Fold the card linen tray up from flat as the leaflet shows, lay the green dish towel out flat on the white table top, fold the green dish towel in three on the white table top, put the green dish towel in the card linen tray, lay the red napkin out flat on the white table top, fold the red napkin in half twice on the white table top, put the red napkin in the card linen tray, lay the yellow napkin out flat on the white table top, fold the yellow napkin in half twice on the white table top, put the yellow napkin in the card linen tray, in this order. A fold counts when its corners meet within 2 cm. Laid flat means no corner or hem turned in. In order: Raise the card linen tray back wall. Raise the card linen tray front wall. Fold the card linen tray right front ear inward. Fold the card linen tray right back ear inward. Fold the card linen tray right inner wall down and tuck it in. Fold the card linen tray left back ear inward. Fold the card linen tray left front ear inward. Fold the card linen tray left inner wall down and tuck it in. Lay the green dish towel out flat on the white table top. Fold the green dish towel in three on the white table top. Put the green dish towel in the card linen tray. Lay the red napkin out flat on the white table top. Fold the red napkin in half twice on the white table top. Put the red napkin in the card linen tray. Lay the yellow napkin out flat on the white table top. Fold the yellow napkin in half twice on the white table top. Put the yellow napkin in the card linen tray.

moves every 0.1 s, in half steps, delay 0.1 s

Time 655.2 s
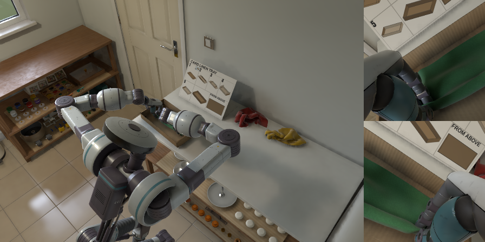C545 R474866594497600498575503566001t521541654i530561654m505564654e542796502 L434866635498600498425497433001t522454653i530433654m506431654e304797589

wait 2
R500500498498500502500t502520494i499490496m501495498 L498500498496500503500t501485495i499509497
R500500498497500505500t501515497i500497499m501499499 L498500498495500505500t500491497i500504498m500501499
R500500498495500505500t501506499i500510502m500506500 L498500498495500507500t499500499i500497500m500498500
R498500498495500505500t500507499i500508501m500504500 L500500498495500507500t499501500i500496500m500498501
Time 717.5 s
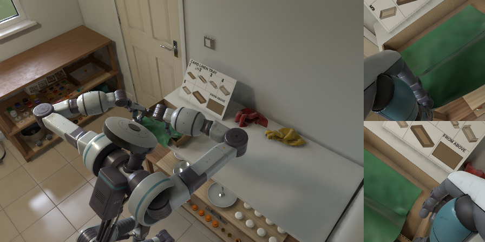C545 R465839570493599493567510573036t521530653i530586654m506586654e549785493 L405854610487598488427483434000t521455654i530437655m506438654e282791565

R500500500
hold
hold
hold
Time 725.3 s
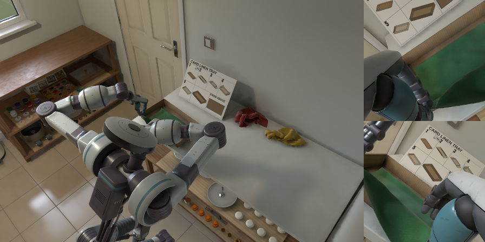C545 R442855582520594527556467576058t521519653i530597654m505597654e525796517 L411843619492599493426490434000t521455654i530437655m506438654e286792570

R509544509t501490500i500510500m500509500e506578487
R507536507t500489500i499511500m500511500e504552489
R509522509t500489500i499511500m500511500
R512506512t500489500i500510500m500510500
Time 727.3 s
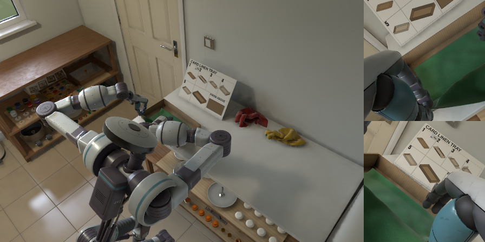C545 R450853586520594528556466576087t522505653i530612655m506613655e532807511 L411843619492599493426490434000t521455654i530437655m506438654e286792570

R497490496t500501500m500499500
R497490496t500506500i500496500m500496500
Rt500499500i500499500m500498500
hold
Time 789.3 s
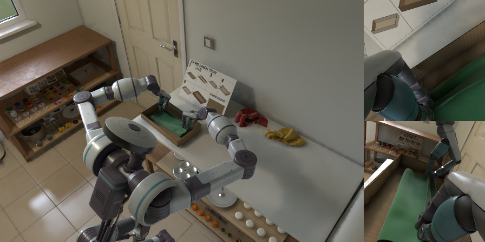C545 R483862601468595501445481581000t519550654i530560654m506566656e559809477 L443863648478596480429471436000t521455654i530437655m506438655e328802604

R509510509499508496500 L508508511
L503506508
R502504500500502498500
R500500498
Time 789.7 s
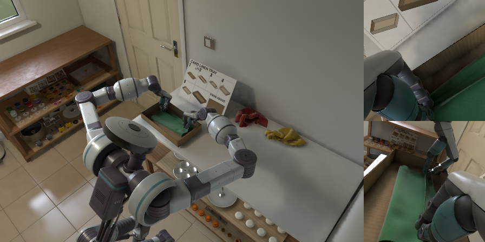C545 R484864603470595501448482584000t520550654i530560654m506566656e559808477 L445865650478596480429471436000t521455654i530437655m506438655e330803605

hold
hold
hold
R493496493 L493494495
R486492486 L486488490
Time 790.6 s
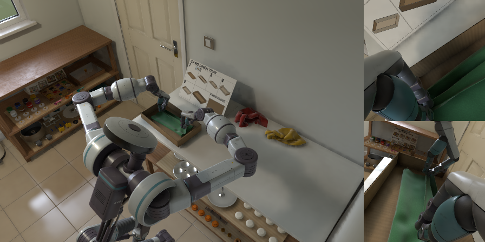C545 R480861599470596501448483584000t519550654i530560654m506566656e560804476 L441861646478596481429471436000t521455654i530437655m506438655e326802603

R472474476 L477472479
R469476472 L474472476
R469474472 L474470476
R471476472 L474472476
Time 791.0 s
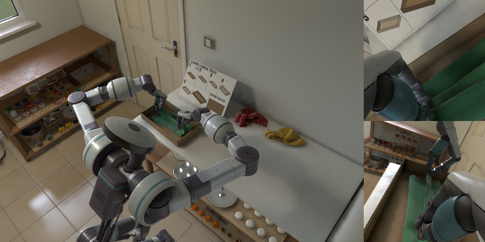C545 R474856595470596502448483584000t519550654i530560654m506566656e561799475 L437856642478596481429471436000t521455654i530437655m506438655e321799600

R474480476e503472495 L474474476
R476486477 L472474476
R479490479 L475478480
R479490481 L477480483
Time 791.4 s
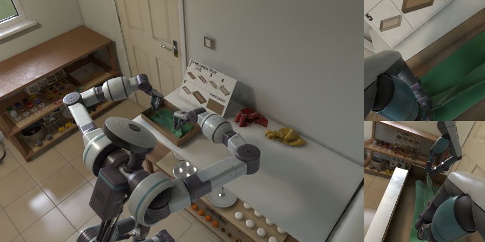C545 R469853590471596502448483584000t519550654i530560654m506566656e561794473 L431851637478596481429471436000t521455654i530437655m506438655e315798597

R481494483 L479484485
R486496486 L482486487
R493498491 L489492492
hold
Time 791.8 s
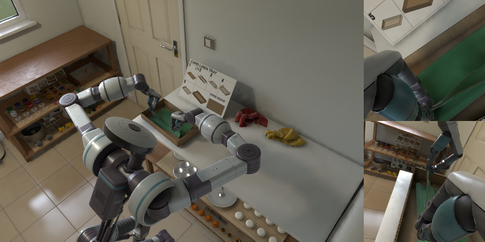C545 R465851586470596502448483584000t519550654i530560654m506566656e562792473 L427848633478596481429471436000t521455654i530437655m506438655e311797594

hold
hold
hold
hold
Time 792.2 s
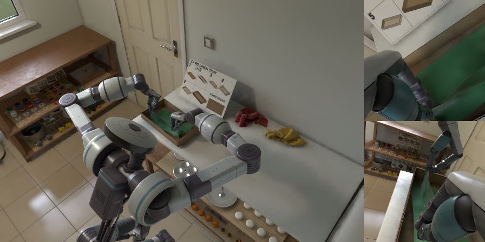C545 R465851586470595502448483584000t519550654i530560654m506566656e562792473 L427848633478596481429471436000t521455654i530437655m506438655e311797594

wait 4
L500500502
R507502505 L505504505
R512504510 L510510511
R516506514e498502502 L514516514
R517508516 L517518516
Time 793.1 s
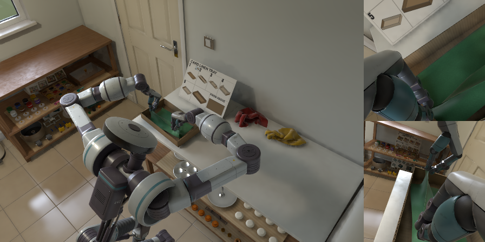C545 R466852587470595501448483584000t519550654i530560654m506566656e562793473 L428849634478596481429471436000t521455654i530437655m506438655e312797594

R519510515 L517518516
R521514515 L517522516
R521516519 L519524517
R521520521 L519526519
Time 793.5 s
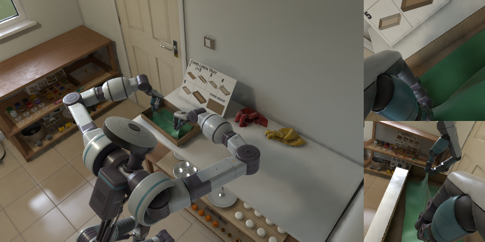C545 R470854591470595501448483584000t519550654i530560654m506566656e561795473 L432853638478596480429471436000t521455654i530437655m506438655e315798597

R521524519 L519528519
R521526517 L517528520
R519524515e497512507 L517526518
R517520516 L517522518e516502510
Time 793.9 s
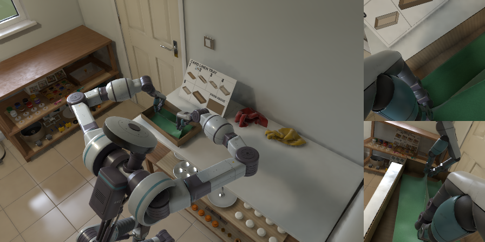C545 R474859595470595501448483584000t519550654i530560654m506566656e561800475 L436859641478596480429470436000t521455654i530437655m506438655e320800599

R512518514 L517520516
R510516513 L514516514
R510514511 L512518512
R512510510 L512516510
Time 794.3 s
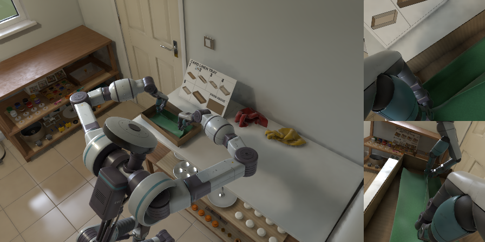C545 R476862597470595501448483584000t519550654i530560654m506566656e560803476 L439863644478596480429471436000t521455654i530437655m506438655e323801602

R507506505 L509510507
hold
hold
hold
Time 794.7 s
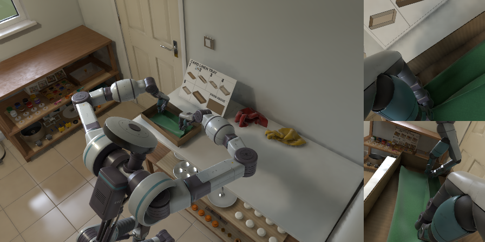C545 R478864598470595501448483584000t519550654i530560654m506566656e560804477 L441865646478596481429471436000t521455654i530437655m506438655e325802602

hold
hold
hold
hold
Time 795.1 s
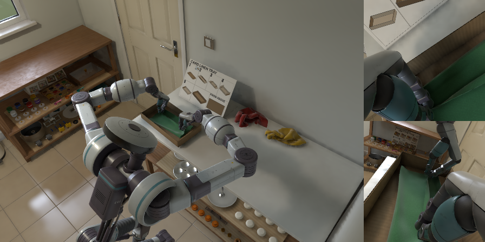C545 R478863598470596501448483584000t519550654i530560654m506566656e560804476 L441864646478596481429471436000t521455654i530437655m506438655e325802602

hold
hold
hold
hold
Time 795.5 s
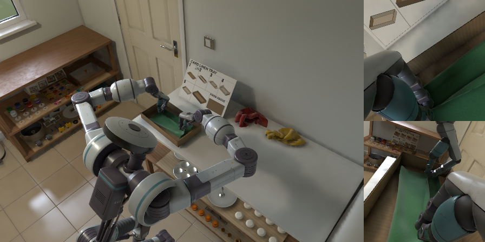C545 R478863598470596501448483584000t519550654i530560654m506566656e560804476 L441864646478596481429471436000t521455654i530437655m506438655e325802602

hold
R500500502504498499500 L502500502
R499500504508494501500t503517494i499492497m500493496 L505500503
R497500505508494501500t503507497i499501500m500498498 L505500507
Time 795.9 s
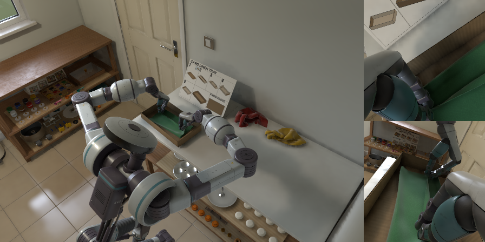C545 R477863599471596503447481583000t519550654i530560654m506565656e560805476 L441864646478596481429471436000t521455654i530437655m506438655e325802602

R499500504508494501500t502503499i500507502 L507500507
R497498505510492500500t502499499i500508501m500502499 L507500507
R497500505512492500500t503502499i500510502m500500499 L507502505
R497498507512490502500t503499499i500509498m499504499 L507502507
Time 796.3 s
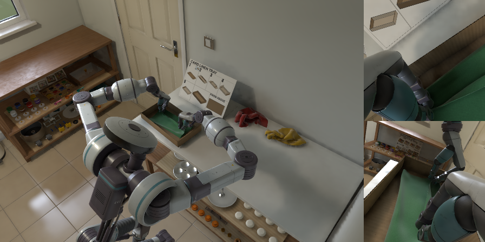C545 R477863600470595508443476578000t519548654i530564655m506566655e560809476 L442864647478596481429471436000t521455654i530437655m506438654e327802603

R497498509512490502500t503502499i500511500m500501500 L509502507
R496500511512490502500t503497500i500514499m500504501 L509502507
R498500512514490502500t501498501i500504500 L509502505
R502500512514490502500t499494500m500505500 L505502503
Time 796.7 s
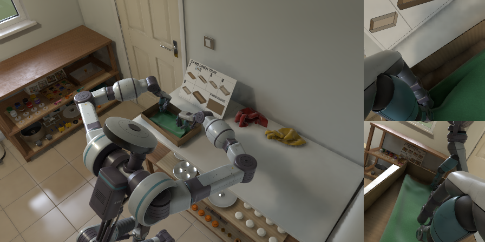C545 R476863602468594514438468572005t523548653i530577655m506569655e559815475 L444865649478596481429471436000t521455654i530437655m506438654e329802604

R506500511512490502500t499496500 L502500502
R510500515510492500500t499494500i500501500m500506500e492522503 L502500502
R515500518508494501500t499498500i500499500m500502500e493516505
R517500520506494501500t500496500i500503500m500504500
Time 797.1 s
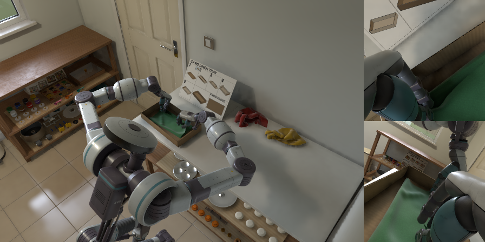C545 R478863605466592520434462565013t522542653i530575655m506575655e557822475 L445865649478596481429471436000t521455654i530437655m506438654e329803605

R517504518504496501500t500494500i500506500m500506500
R517502518504498499500t500492500i500508500m500508500
R515502516i500506500
R515500516
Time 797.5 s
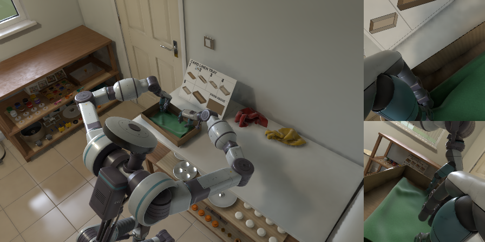C545 R481863609465591522432459561026t521535653i530581655m506582655e555826477 L445865649478596481429471436000t521455654i530437655m506438654e330803605

R514502514
R512502512
R510502513
R510500511
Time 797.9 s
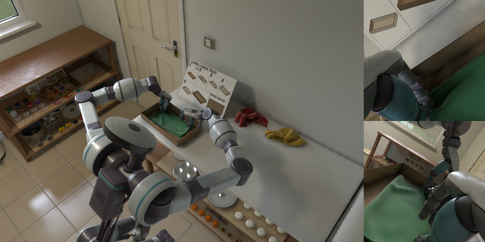C545 R484863612465591522432459562029t521533653i530583655m506583655e554827478 L445865649478596481429471436000t521455654i530437655m506438654e330803605

R510502511
hold
R502500502
hold
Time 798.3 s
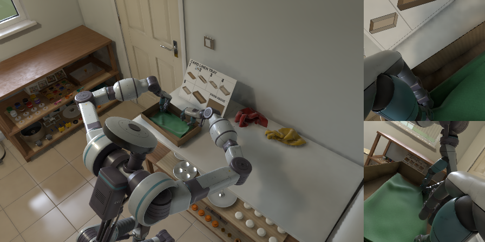C545 R485864613466591522432459562029t521533653i530583655m506583655e553827480 L445865649478596481429471436000t521455654i530437655m506438654e330803605

hold
hold
R502502502
R502504502
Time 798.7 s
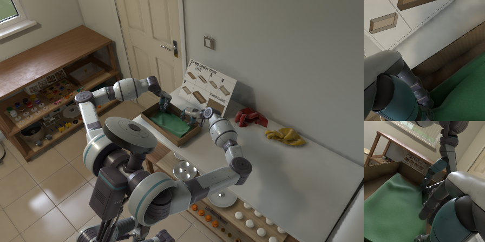C545 R485863613466591522432460562029t521533653i530583655m506583655e553827480 L445865649478596481429471436000t521455654i530437655m506438654e330803605

R504504497e502496498
R505502495e505494495
R507500493
R507502493
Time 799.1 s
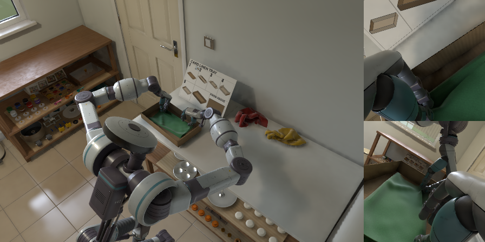C545 R486864613466591522432459562029t521533653i530583655m506583655e554826479 L445865649478596481429471436000t521455654i530437655m506438654e330802605

R507500495
R505500495
R501500496
hold
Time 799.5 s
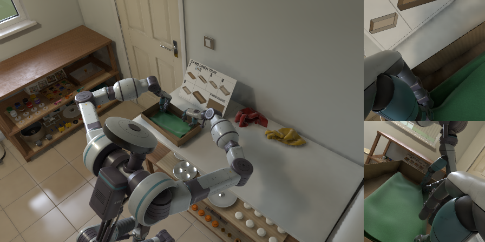C545 R488864612466591522432459562029t521533653i530583655m506583655e555827478 L445865649478596481429471436000t521455654i530437655m506438654e330803605

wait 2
L500502502t502480494i499511496m500505498
L501502504t501485496i500506498m500502499
L503502506t500495498i500496499m500495499
L503500506t500494499i500497500m500497500
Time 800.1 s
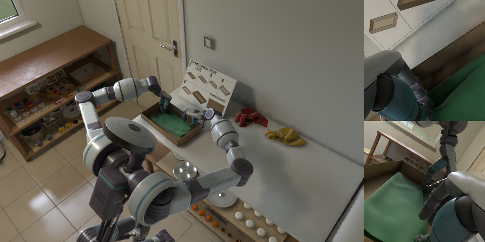C545 R488864612466591522432460562029t521533653i530583655m506583655e555827477 L445865649478596481429471436000t521455655i530437655m505437655e330803605

L505500507t500498499i500494500m500494500
L507496509t500498499i500497499m500497500
L509484507503500495500t500502498i500494498m501494499
L507470505507500491500t500506499i500493499m501492499
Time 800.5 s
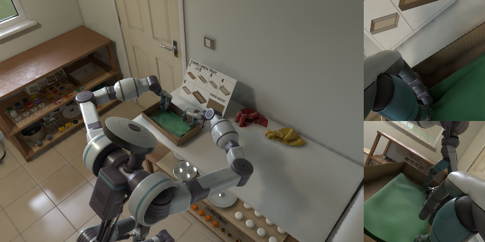C545 R488864612466591522432460562029t521533653i530583655m506583655e555827478 L446865651478596481429471436001t521452653i530431655m505431655e331803605

L502462502509500491500t500510500i500491500m500490500
L500460500507500493500t500511501i500492501m500491501
L498464498505500493500m500495501
L497468496503500495500m500498500
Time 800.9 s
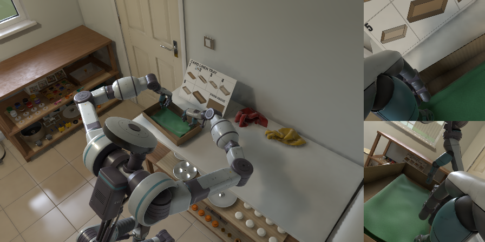C545 R488864612466591522432459562029t521533653i530583655m506583655e555827478 L447858652484598486427478435019t521461653i530422654m506421654e329802604

L499470494503500495500t500501500
L499474494
L499484496502500498500
hold
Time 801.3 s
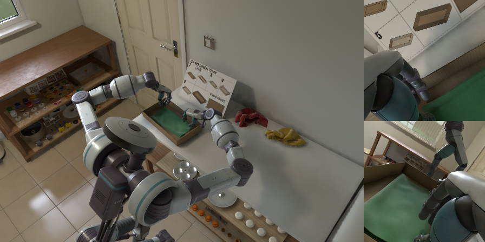C545 R488864612466591522432459562029t521533653i530583655m506583655e555827478 L447852651487598488427482434025t521464653i530420654m506419654e326800603

hold
hold
hold
L494506499505500495500t500499500i500501500m500501500
L490512500510500488500t500497500i500502500
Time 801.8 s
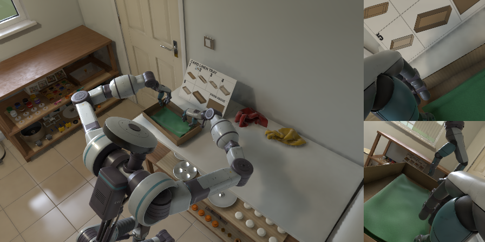C545 R488864612466591522432460562029t521533653i530583655m506583655e555827478 L447851651487598488427483434025t521464653i530420654m506419654e326800603

L486516498514500484500t500499500i500501500
L488518498515500481500t500499500
L488522498517500481500t500494498i500504499m500502499
L488526498519500479500t500498500i500503500m500503500
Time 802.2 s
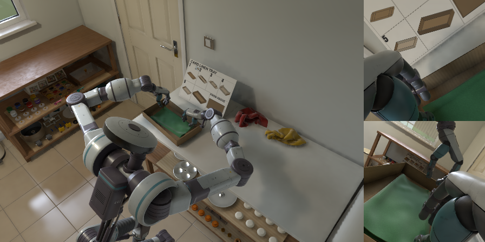C545 R487864612466591522432459562029t521533653i530583655m506583655e555827478 L445854651497600497425496433022t521463653i530421654m506420654e318800598

L490526498521500477500t500501500i500499500m500499500
L491526495521500477500t500498500i500501500m500501500
L493526495519500477500t500500501i500502500m500502500
L493524495517500479500t500501500i500501500m500500501
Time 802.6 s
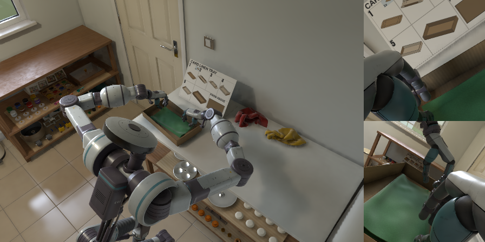C545 R488864612466591522432459562029t521533653i530583655m506583655e555827477 L444859651512599511427517434019t521461653i530422654m506421654e308799592

L495522497514500484500t500496499i500503499m500502500
L497518496512500486500t500498500i500501500m500502500
L500516500t500498500m500501500
L503510504503502495500t501494498i500504499m500502499
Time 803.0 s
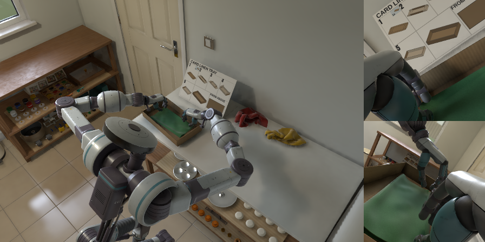C545 R488864612466591522432459562029t521533653i530583655m506583655e555827477 L443863650524595522430532437013t522458652i530426654m506423654e304798588

L507506505t500501500i500500501m500502500
L507502507500500500500t500497500i500501500
L507500507t500493498i500504498m500503499
L507500507t500503501i500499500m500499500
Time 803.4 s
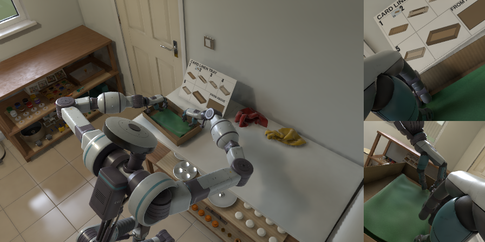C545 R488864612466591522432460562029t521533653i530583655m506583655e555827478 L444865651526594523430534438010t522456652i530426654m506426654e304799589

L509500507t499504501m500499500
L509500507m500499501
L507500507
L505500507
